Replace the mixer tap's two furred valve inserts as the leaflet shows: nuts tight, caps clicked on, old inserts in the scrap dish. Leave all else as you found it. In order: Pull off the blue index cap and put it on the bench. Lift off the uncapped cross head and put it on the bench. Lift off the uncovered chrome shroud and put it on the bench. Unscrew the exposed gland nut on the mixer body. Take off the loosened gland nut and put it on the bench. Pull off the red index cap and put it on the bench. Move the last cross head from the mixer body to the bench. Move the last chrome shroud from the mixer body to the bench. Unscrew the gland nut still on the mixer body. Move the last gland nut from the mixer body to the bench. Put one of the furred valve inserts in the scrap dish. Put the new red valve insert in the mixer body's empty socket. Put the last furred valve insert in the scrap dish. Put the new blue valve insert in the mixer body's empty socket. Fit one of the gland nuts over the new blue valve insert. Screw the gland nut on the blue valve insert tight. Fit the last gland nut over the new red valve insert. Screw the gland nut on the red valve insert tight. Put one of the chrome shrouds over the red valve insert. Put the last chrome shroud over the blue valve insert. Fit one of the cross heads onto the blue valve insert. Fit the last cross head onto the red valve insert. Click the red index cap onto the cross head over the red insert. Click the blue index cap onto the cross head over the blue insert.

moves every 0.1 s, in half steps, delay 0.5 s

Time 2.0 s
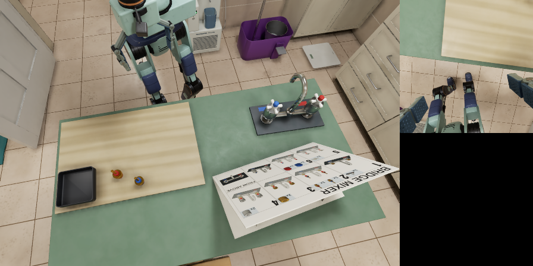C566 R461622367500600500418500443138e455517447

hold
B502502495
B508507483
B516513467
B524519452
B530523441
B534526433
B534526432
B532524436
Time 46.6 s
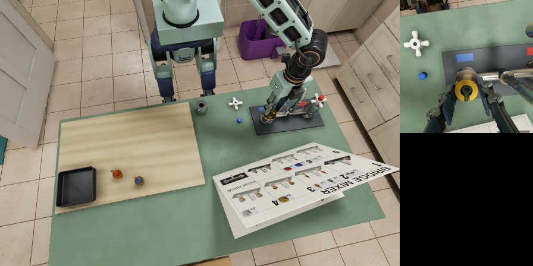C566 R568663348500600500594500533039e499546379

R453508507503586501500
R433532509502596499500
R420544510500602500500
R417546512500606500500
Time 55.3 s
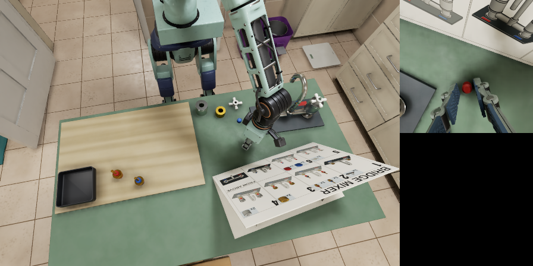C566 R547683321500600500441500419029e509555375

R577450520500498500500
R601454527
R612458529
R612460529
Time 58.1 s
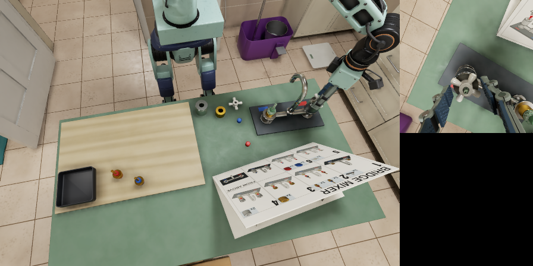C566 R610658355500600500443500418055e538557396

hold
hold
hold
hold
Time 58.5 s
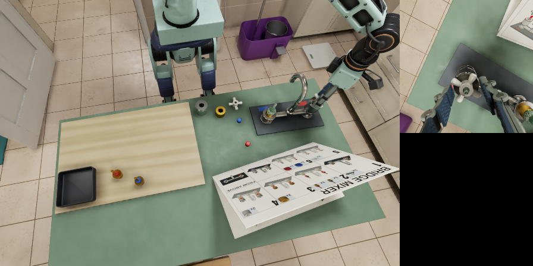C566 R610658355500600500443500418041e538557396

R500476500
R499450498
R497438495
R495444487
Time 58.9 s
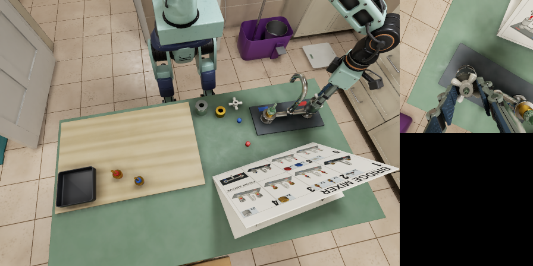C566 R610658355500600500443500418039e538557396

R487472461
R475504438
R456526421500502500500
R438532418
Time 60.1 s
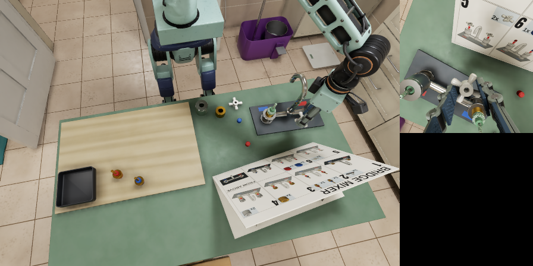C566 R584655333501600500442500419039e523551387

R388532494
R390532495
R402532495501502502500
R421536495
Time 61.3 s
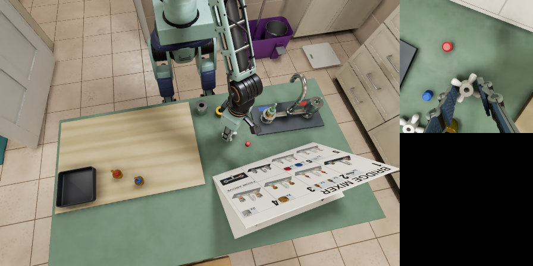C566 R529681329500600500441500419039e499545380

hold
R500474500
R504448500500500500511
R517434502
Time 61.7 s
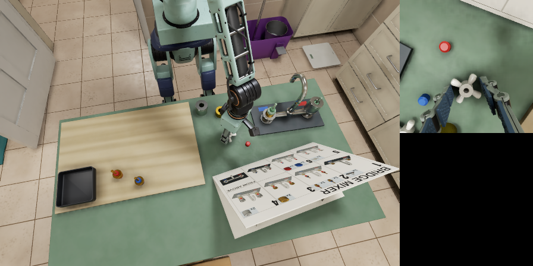C566 R529682329500600501441500419052e500546379

R539434503
R568434502500500500500
R589436506
R601436506
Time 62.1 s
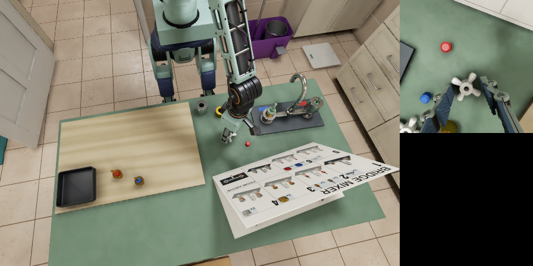C566 R530677329500600500441500419054e499543382

R603438505
R603438505
R601438506
R601438506
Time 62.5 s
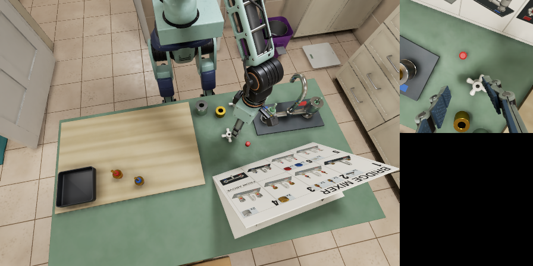C566 R543662330500600500441500419063e503539388

R601440506
R603448505
R605458508
R607478521
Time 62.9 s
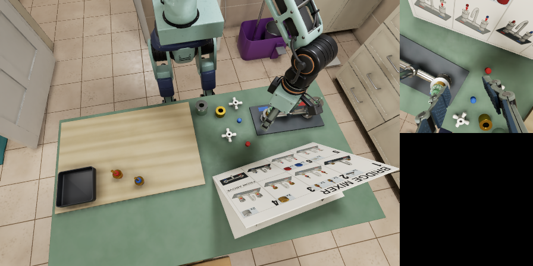C566 R566648332500600500441500419063e512541390

R604494539
R588502564
R564510578
R539530570
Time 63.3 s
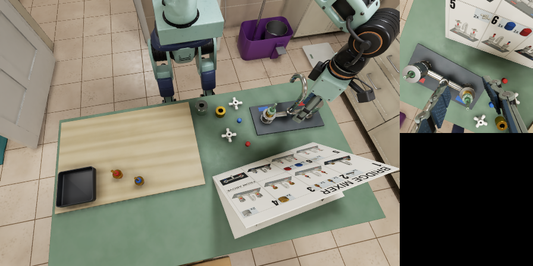C566 R588636333500600501441500419063e524548390

R521554552
R513560534
R510552524
R504530514
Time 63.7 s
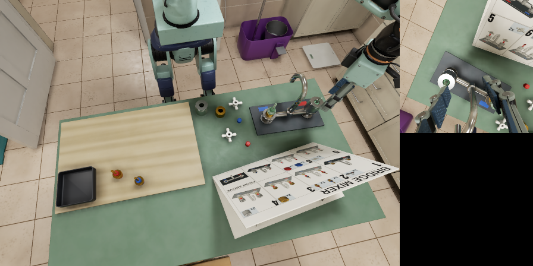C566 R607636346499600500441500419063e534554394

hold
hold
hold
R500520500
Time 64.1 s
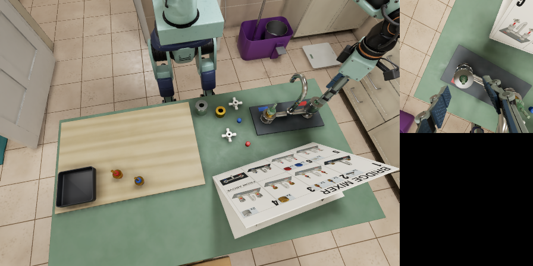C566 R610648355500600500441500419063e537554397

R500540500
R501556497
R502560499
R500548500
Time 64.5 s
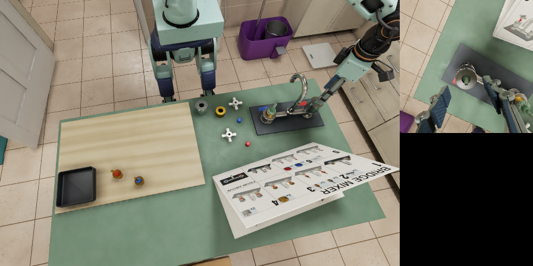C566 R610649355500600500441500419063e537554397

R500528500
R500510500
R500504500
hold
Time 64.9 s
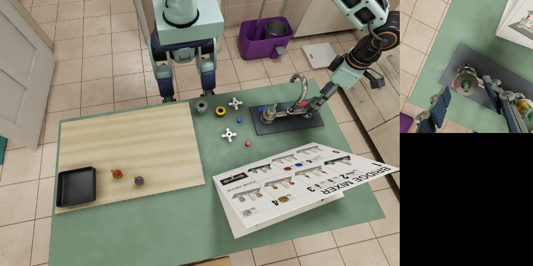C566 R610660355500600500441500419063e539558395

R500500500500500500476
hold
hold
hold
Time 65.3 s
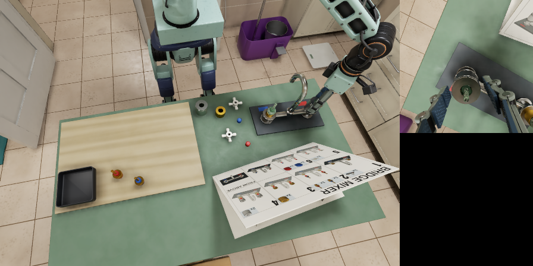C566 R610664355500600500441500419063e540559395

hold
hold
hold
hold
R500474500
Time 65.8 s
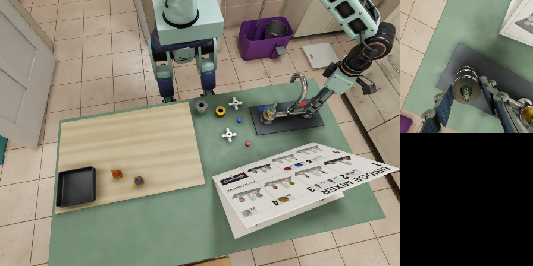C566 R610664355500600500441500419048e540559395

R500446500
R498414501
R499400498
R497408495500500500500
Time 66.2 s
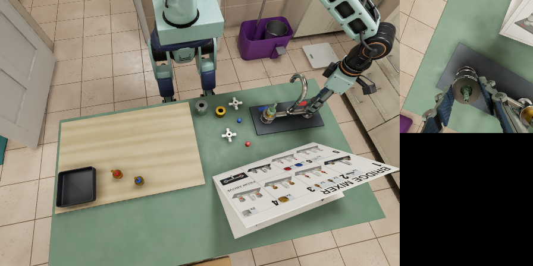C566 R610664355500600500441500419048e540559395

R494436485
R486472460
R473504435
R455524420
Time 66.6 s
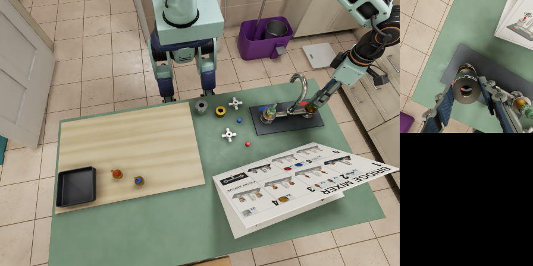C566 R610647355500600500441500419048e536553397

R435528417
R415530434
R400528452
R389528465e434462486
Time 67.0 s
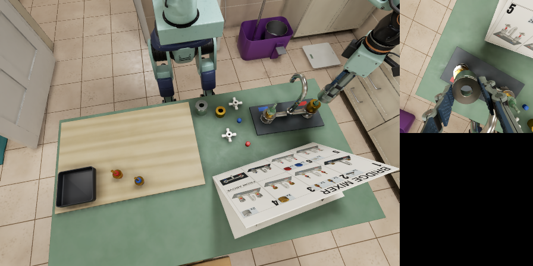C566 R607639347500600500441500419048e535554395

R390528470
R388530471
R390528470
R390528470
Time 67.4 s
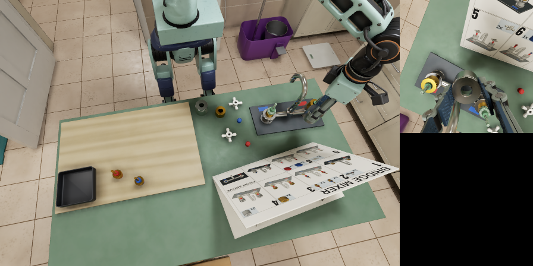C566 R590646332500600500441500419048e526552388

R390528470
R390528470
R392528470
R390530470
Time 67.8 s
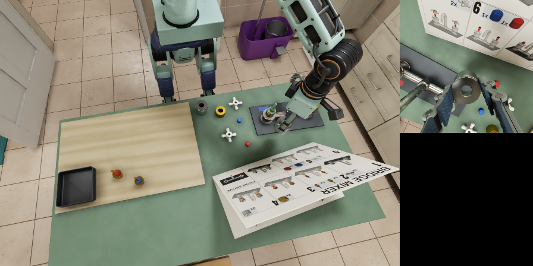C566 R565652325501600500441500419048e512545386

R392530470
R406532474
R427536482
R459548489
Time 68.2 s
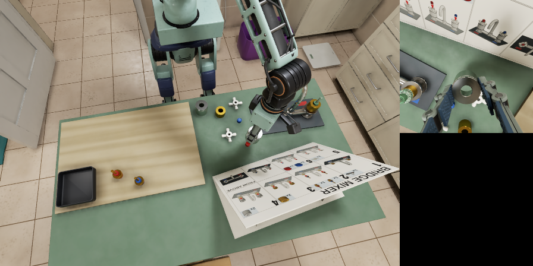C566 R541659319501600500441501419048e501543383

R485558495
R499550498
R503530501498500501514
R501510502498500501512
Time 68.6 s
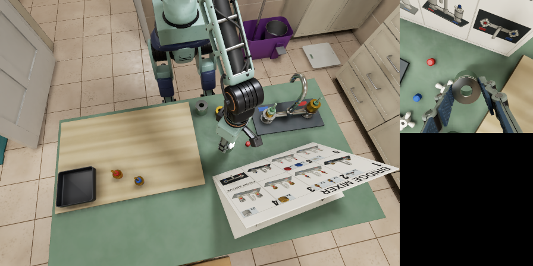C566 R521666313501600501441501419048e492545379

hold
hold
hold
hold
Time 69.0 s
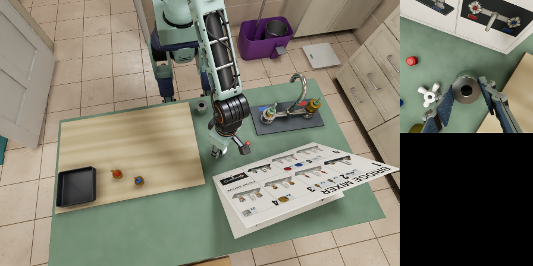C566 R520676312500600500441500419048e493550375

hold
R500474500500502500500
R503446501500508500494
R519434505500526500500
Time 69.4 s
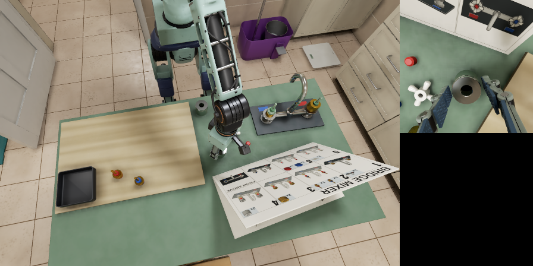C566 R520676313500600500441500419060e493550375

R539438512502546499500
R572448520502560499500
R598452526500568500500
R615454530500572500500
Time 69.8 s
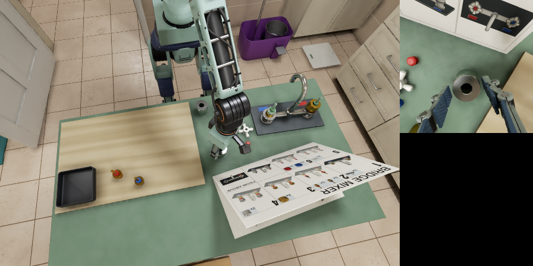C566 R520671313500600500439500421060e493547377

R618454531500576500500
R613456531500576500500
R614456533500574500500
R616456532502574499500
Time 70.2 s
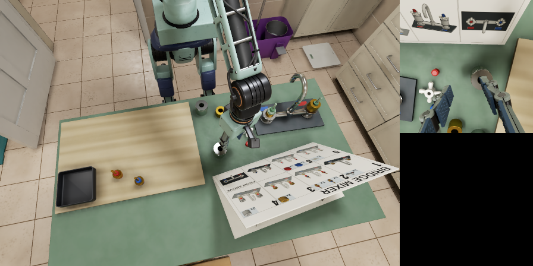C566 R534659317500600500412500452054e501542384

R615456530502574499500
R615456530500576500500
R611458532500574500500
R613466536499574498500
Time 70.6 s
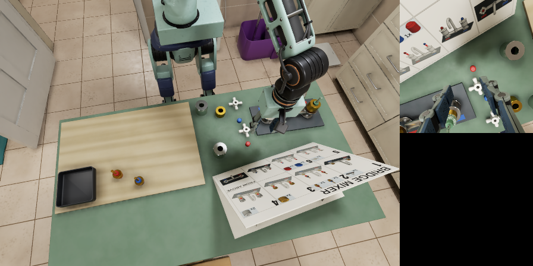C566 R559649324500600500400500507054e515542391

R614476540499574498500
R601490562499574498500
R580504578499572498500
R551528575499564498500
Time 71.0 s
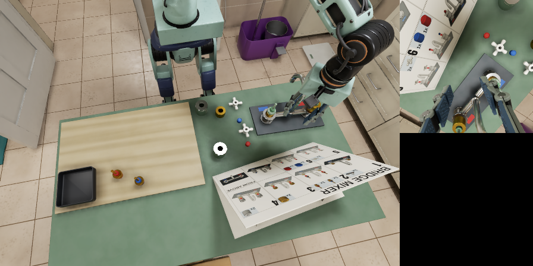C566 R584639331499600500419499559054e529548396

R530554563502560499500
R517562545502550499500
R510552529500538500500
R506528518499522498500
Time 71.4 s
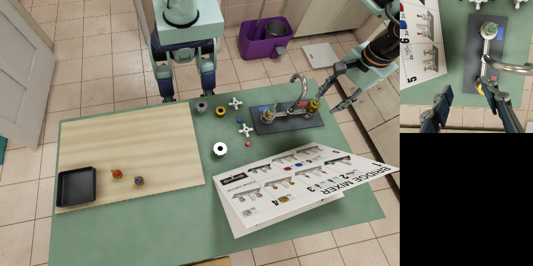C566 R605636344500600500462500593054e541554403

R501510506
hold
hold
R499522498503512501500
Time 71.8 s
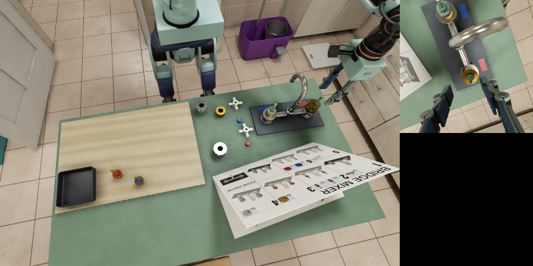C566 R610648354500600500499500600054e545555409

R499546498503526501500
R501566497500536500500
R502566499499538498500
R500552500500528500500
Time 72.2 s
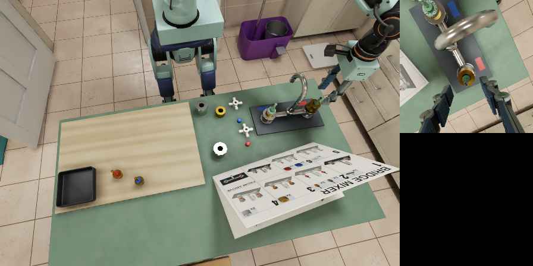C566 R610649355500600499503501600054e545554410

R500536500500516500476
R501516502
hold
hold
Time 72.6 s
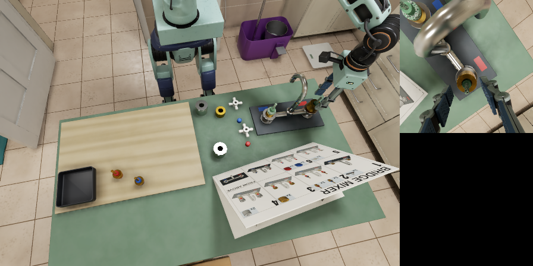C566 R610661355500600500527500596054e549559409

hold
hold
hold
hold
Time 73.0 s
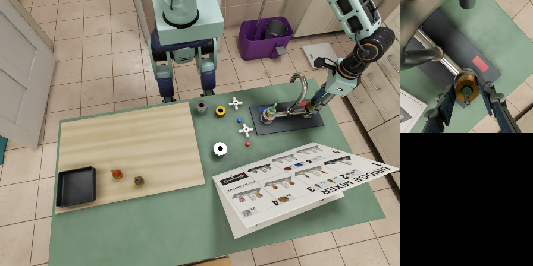C566 R610666355500600501534499594040e550561409

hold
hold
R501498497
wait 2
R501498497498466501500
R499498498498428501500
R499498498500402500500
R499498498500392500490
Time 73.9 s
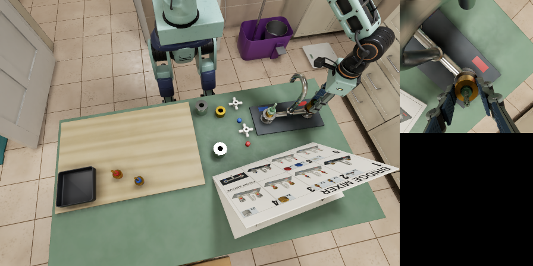C566 R610666355500600501534499594039e550561409

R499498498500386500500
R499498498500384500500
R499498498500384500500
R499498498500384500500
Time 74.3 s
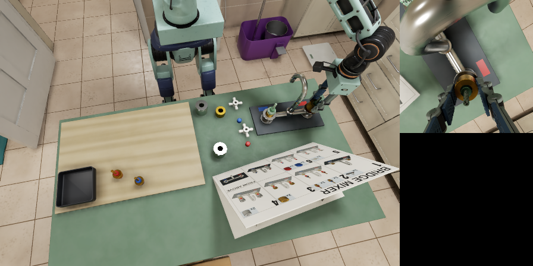C566 R610666355500600500490500600038e549561407

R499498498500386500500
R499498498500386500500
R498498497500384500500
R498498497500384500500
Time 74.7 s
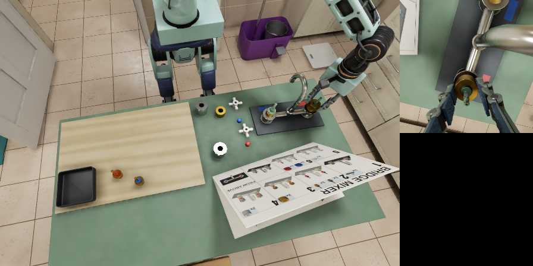C566 R610666355500600500418500557038e545560402

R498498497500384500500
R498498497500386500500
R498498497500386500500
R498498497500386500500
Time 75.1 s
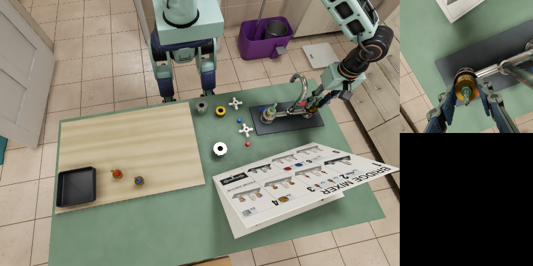C566 R610666355500600500403500475038e542560397

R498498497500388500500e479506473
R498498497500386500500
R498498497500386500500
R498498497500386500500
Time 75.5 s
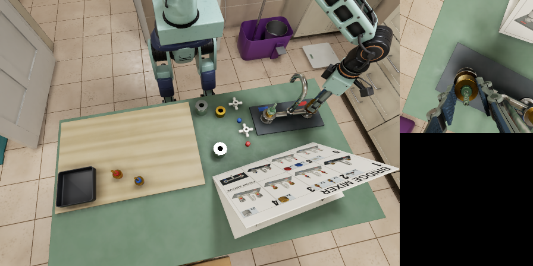C566 R610666355500600500457500410038e539561392

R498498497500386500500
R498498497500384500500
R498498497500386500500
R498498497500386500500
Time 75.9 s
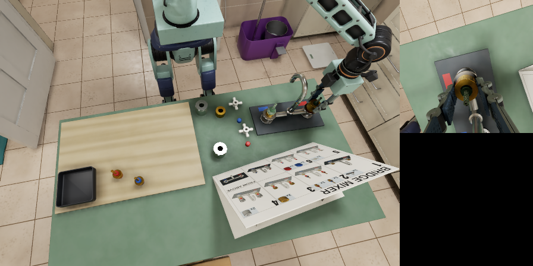C566 R610666355500600500540500408038e535563387

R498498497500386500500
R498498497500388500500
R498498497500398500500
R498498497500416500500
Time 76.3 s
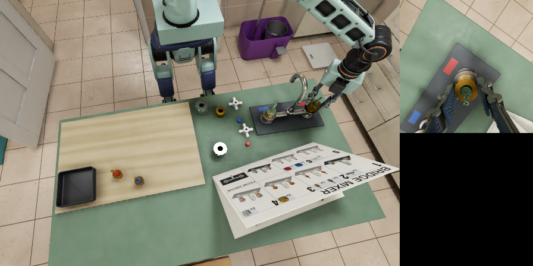C566 R610666355500600500596500471038e532565382

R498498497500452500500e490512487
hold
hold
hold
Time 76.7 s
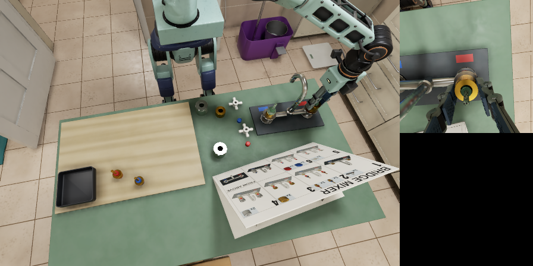C566 R610666355500600500586500551038e530568379

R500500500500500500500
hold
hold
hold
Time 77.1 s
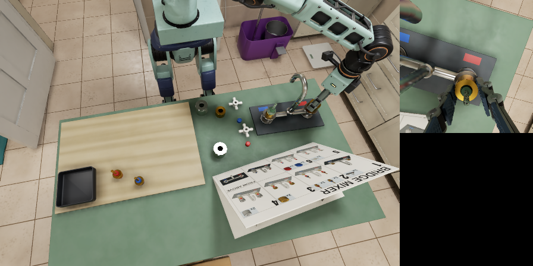C566 R610666355500600500573500568038e529570377

R500500500500500500500
hold
hold
hold
R500500500500500500500
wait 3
R500500500500500500514
R500500500500500500510
hold
hold
R500500500500504500500
R499500498500536500500
R498498497500570500500
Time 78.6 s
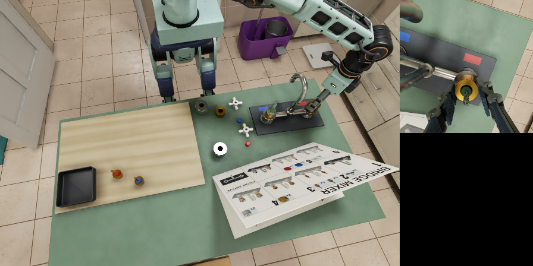C566 R610666355500600500573500569041e529570377

R499498498500596500500
R500500500500610500500
R500500500500614500500
R500500500500618500500
